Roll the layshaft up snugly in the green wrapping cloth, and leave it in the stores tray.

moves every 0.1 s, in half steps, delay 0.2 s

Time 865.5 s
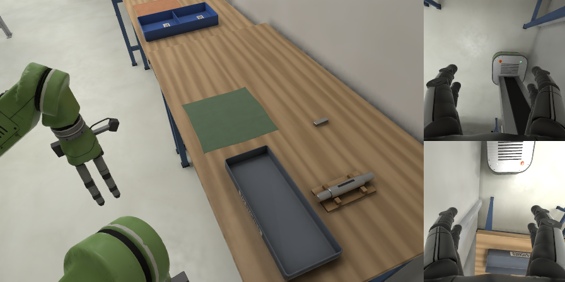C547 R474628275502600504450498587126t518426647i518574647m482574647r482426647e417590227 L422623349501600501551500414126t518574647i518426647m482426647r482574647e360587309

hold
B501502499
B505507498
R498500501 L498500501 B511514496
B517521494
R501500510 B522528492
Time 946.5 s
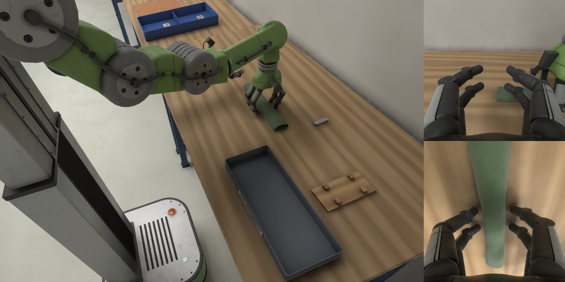C547 R532656437496600503405497469054t519465647i518535647m482535647r482465647e482580382 L510631469592525531532500405040t518528647i518472647m482472647r482528646e389589426

Rt500505500i500494500m500494500r500506500
Rt500505500i500494500m500494500r500506500
Rt500505500i500494500m500494500r500506500
Rt500505500i500494500m500494500r500506500
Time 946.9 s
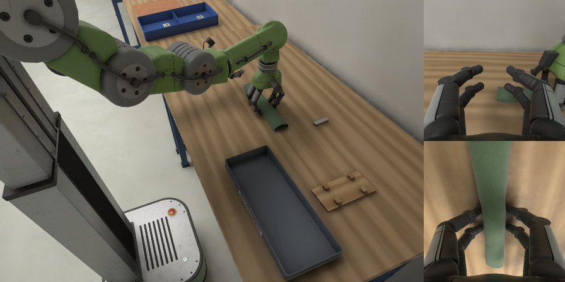C547 R532656437496600503405497469038t519473647i518527647m482527647r482473647e482580382 L510631469592525531532500405040t518528647i518472647m482472647r482528646e389589426

Rt500505500i500494500m500494500r500506500
Rt500505500i500494500m500494500r500506500
Rt500506499i500493499m500493499r500506499
Rt500507499i500492499m500492499r500507499
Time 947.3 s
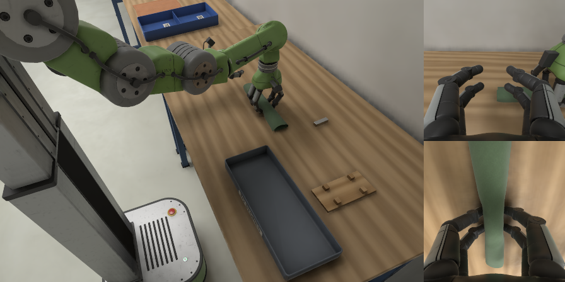C547 R532656437496600503405497469028t519477647i518522647m482522647r482478647e482580382 L510631469592525531532500405040t518528647i518472647m482472647r482528646e389589426

Rt500502499i500495498m500496498r500503498
Rt500515495i500477491m500478491r500522492
Rt500528487i500460479m500461479r500539480
Rt500537479i500450466m500450467r500549468
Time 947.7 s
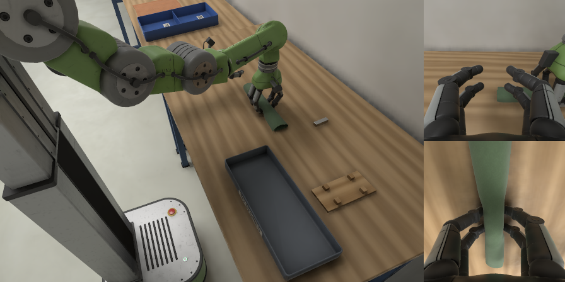C547 R532656437496600503405497469027t519478647i518521648m482521648r482478647e482580382 L510631469592525531532500405040t518528647i518472647m482472647r482528646e389589426

Rt500536480
Ri500451468m500452469
Rt500533481i500453469m500454469r500545470
hold
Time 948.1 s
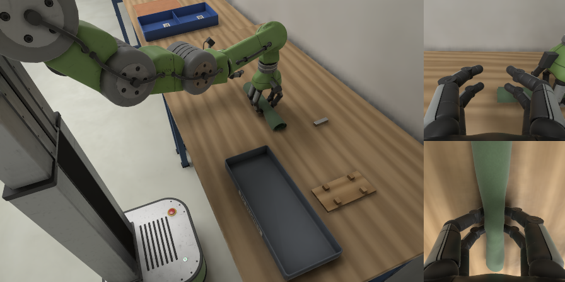C547 R532657436496600502405497469021t519482646i518518646m482518646r482482646e482580382 L510631469592525531532500405040t518528647i518472647m482472647r482528646e389589426

hold
hold
hold
hold
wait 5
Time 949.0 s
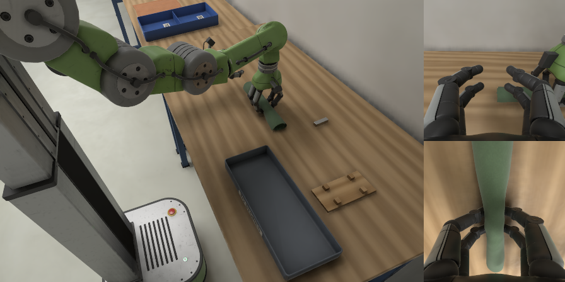C547 R532656437496600503405497469020t519482646i518518646m482518646r482482646e481580382 L510631469592525531532500405040t518528647i518472647m482472647r482528646e389589426

hold
hold
hold
hold
R497492497
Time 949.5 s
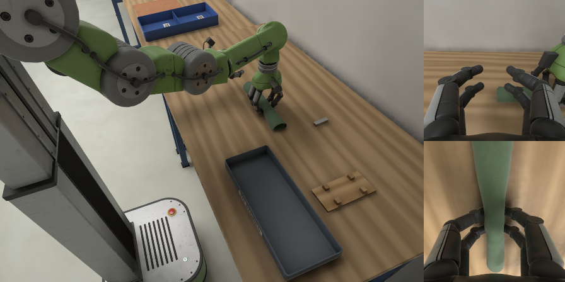C547 R532657437496600503405497469020t519482646i518518646m482518646r482482646e481580382 L510631469592525531532500405040t518528647i518472647m482472647r482528646e389589426

hold
R497488499
R497484499
R497484499
R497486497
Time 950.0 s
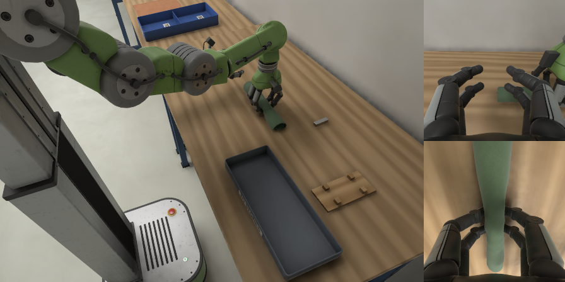C547 R532655437496600503405497469020t519482646i518518646m482518646r482483646e481581382 L510631469592525531532500405040t518528647i518472647m482472647r482528646e389589426

R497482497
R499480498
R499482498
R499486498
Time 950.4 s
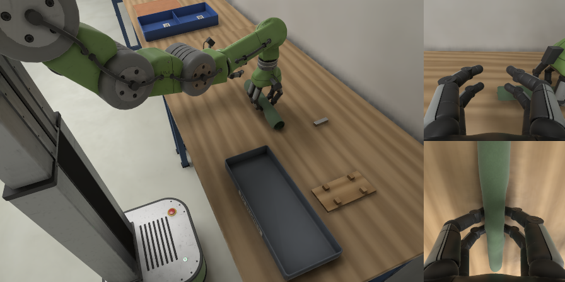C547 R532653437496600503405497469020t519482646i518518646m482518646r482483646e481580381 L510631469592525531532500405040t518528647i518472647m482472647r482528646e389589426

R499488498
R499488498
hold
hold
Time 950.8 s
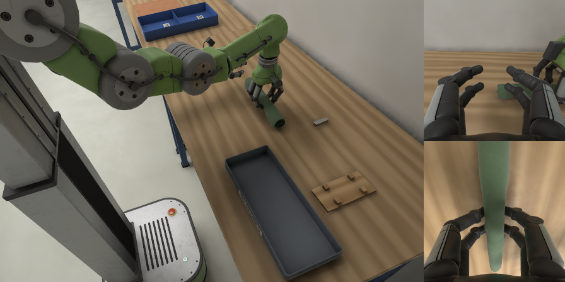C547 R532652437496600503405497469020t519482646i518518646m482518646r482483646e481580381 L510631469592525531532500405040t518528647i518472647m482472647r482528646e389589426

R497494499
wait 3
Rr500544471
hold
hold
Rt500532482
hold
hold
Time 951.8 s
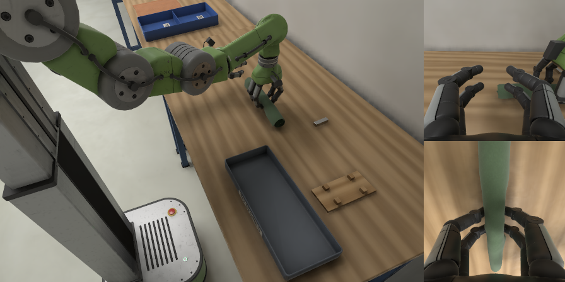C547 R532651437496600503405497469020t519482645i518518646m482518646r482483645e481580381 L510631469592525531532500405040t518528647i518472647m482472647r482528646e389589426

Rm500454470
hold
hold
hold
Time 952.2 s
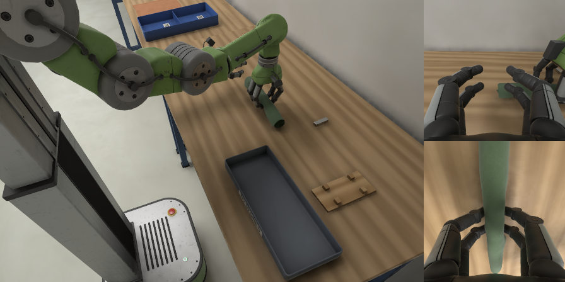C547 R532651437496600503405497469019t519483645i518518646m482517646r482483645e481580381 L510631469592525531532500405040t518528647i518472647m482472647r482528646e389589426

hold
Rr500543472
hold
hold
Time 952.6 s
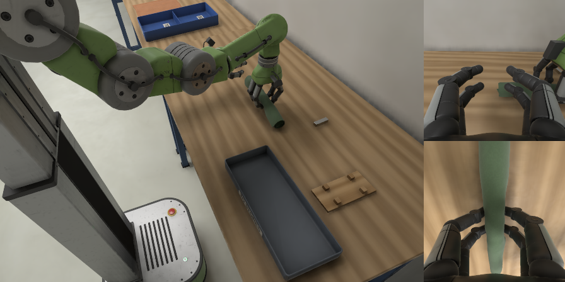C547 R532651437496600503405497469019t519483645i518518646m482517645r482484645e481580381 L510631469592525531532500405040t518528647i518472647m482472647r482528646e389589426

Rm500456471
hold
Rt499524486i500464474m500465476r500533478
Ri500465476
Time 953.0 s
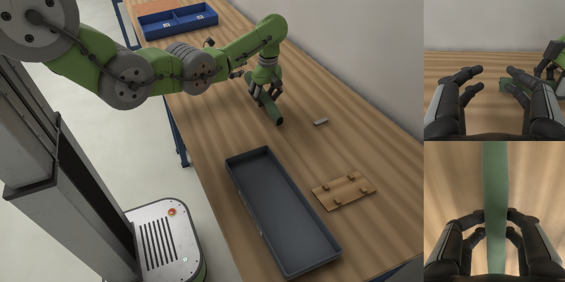C547 R532651437496600503405497469000t519492642i518507642m482508642r482493641e481580381 L510631469592525531532500405040t518528647i518472647m482472647r482528646e389589426

Rt500523487
hold
Rm500464476
Rr500534477
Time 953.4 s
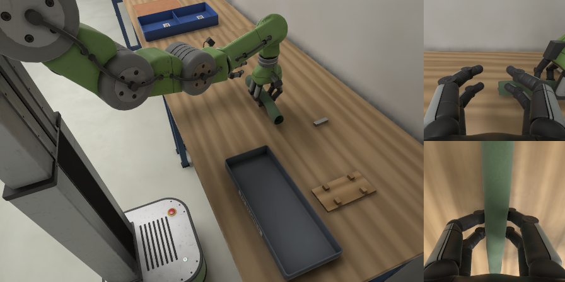C547 R532651437496600503405497469000t519492642i518507642m482508642r482493642e481580381 L510631469592525531532500405040t518528647i518472647m482472647r482528646e389589426

hold
Rm500464475
hold
hold
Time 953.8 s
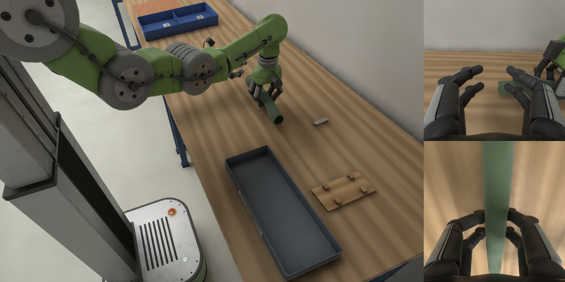C547 R532651437496600503405497469000t519492642i518507642m482508643r482493642e481580381 L510631469592525531532500405040t518528647i518472647m482472647r482528646e389589426

R499490496
R499484496
R498478494
R497472490
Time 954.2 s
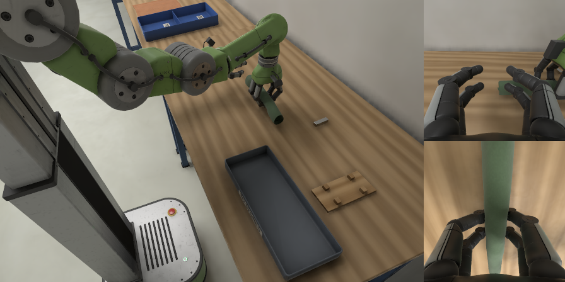C547 R532651436496600503405497469000t519492642i518507642m482508643r482493642e481580381 L510631469592525531532500405040t518528647i518472647m482472647r482528646e389589426

R498466486
R498464482
R498466473
R497470465
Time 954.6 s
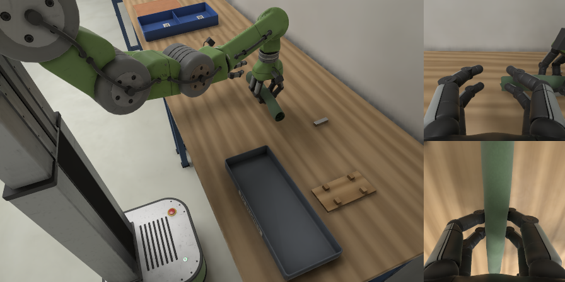C547 R532646435496600503405498469000t519492642i518507642m482508643r482493642e480580380 L510631469592525531532500405040t518528647i518472647m482472647r482528646e389589426

R498472454
R495476445498498501500
R493480437
R492488435
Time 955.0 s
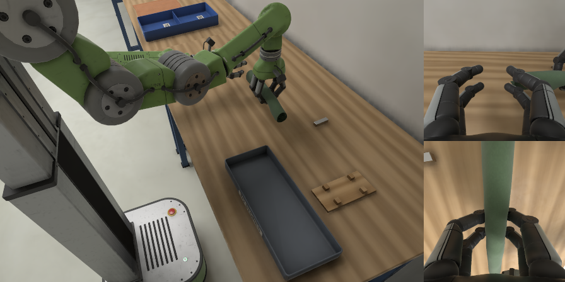C547 R532641427497600503405498469000t519492642i518507642m482508643r482493642e478582375 L510631469592525531532500405040t518528647i518472647m482472647r482528646e389589426

R493492437
R496494440
R496494442498498501500
R498496442
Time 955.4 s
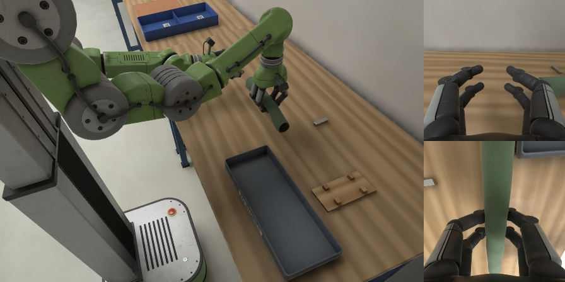C547 R531639414497600503405498468000t519492642i518507642m482508643r482493642e474585367 L510631469592525531532500405040t518528647i518472647m482472647r482528646e389589426

R496494442
R493494444
R491494440
R493494439500498500500
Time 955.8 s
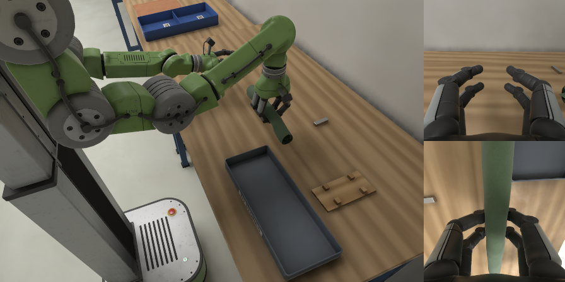C547 R530639400497600503406498467000t519492642i518507642m482508643r482493642e469588358 L510631469592525531532500405040t518528647i518472647m482472647r482528646e389589426

R493494439
R495494439
R496496440
R496498442
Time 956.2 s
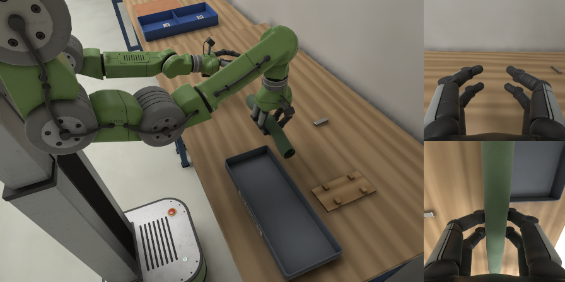C547 R529639389497600503406498466000t519492642i518507642m482508643r482493642e465589353 L510631469592525531532500405040t518528647i518472647m482472647r482528646e389589426

R496498442
R495494443498498501500
R495494443
R495496443
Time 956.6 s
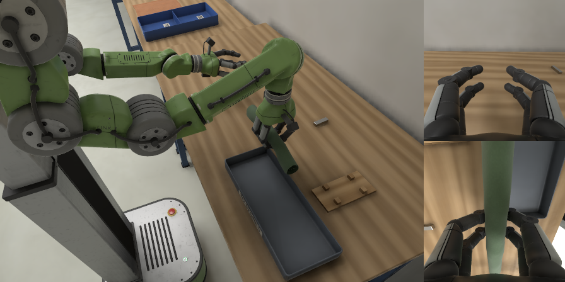C547 R529639377497600503406498466000t519492642i518507642m482508643r482493642e462590348 L510631469592525531532500405040t518528647i518472647m482472647r482528646e389589426

R496496442
R494494441
R494496441
R496496442
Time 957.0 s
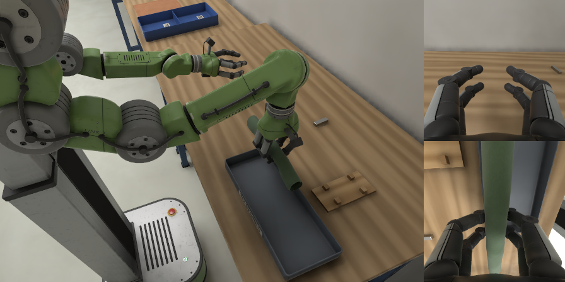C547 R528639365496600503406498465000t519492642i518507642m482508643r482493642e458590344 L510631469592525531532500405040t518528647i518472647m482472647r482528646e389589426

R496496440498498501500
R495494439
R495502437
R495508437
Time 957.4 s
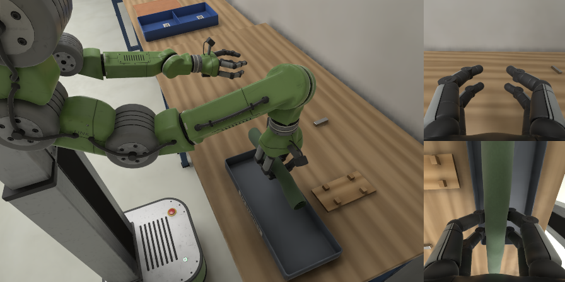C547 R527639350496600502407497465000t519492642i518507642m482508643r482493642e455590340 L510631469592525531532500405040t518528647i518472647m482472647r482528646e389589426

R495512445
R497514457
R498516475
R496520489
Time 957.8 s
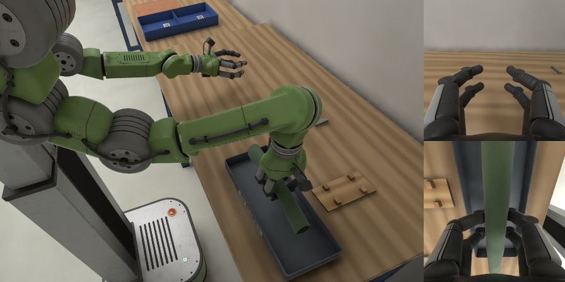C547 R527642340496600502407497465000t519492642i518507642m482508643r482493642e454590338 L510631468592525531532500405040t518528647i518472647m482472647r482528646e389589426

R497520497
R498520501
R498512501
R496504501
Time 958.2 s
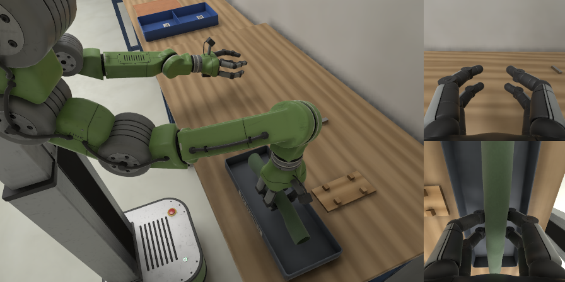C547 R527647337496600502407497465000t519492642i518507642m482508643r482493642e453592338 L510631468592525531532500405040t518528647i518472647m482472647r482528646e389589426

R496498501
hold
hold
hold
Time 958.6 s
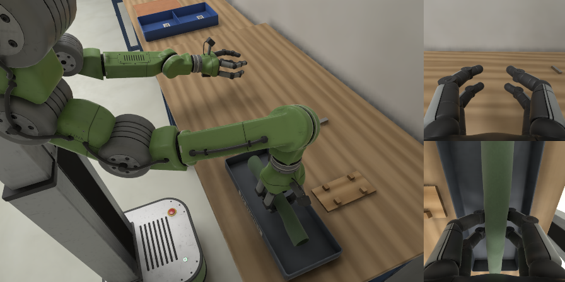C547 R527649337496600502407497465000t519492642i518507642m482508643r482493642e453593338 L510631468592525531532500405040t518528647i518472647m482472647r482528646e389589426

hold
hold
R499494503
hold
Re497490499
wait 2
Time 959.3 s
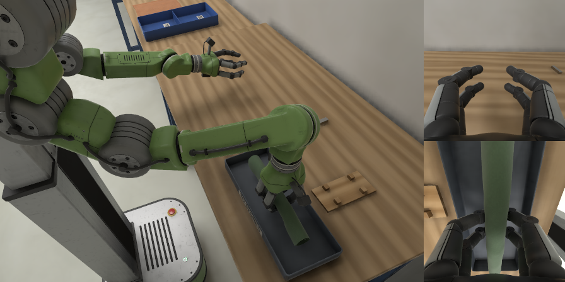C547 R527649337496600502407497465000t519492642i518507642m482508643r482493642e453593338 L510631468592525531532500405040t518528647i518472647m482472647r482528646e389589426

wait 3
R496496501
R495498504
R494502506
R494504508
